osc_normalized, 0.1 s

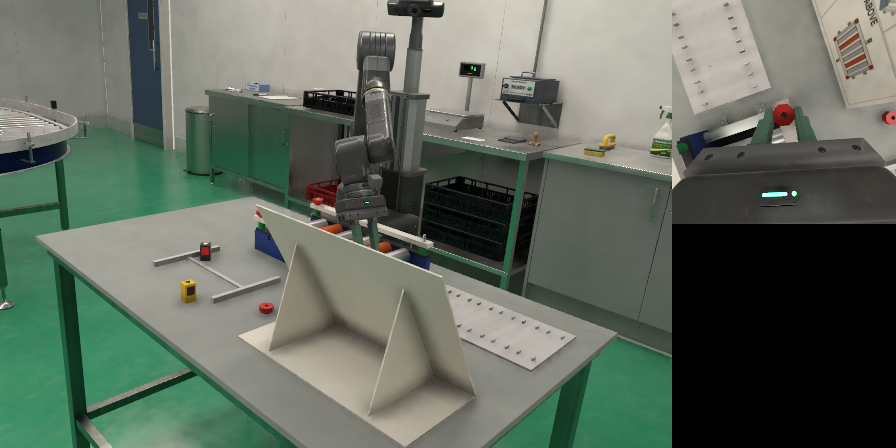R 503 440 117, 11 41 -90, 97 -25 0, 29. Base. Camera 1420 1218 569, -68 -66 -31, -71 71 6

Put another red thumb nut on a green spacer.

[0.000, 0.000, 0.000, 0.000, 0.000, 0.000, 0.23, 0.000, 0.000, 0.000]
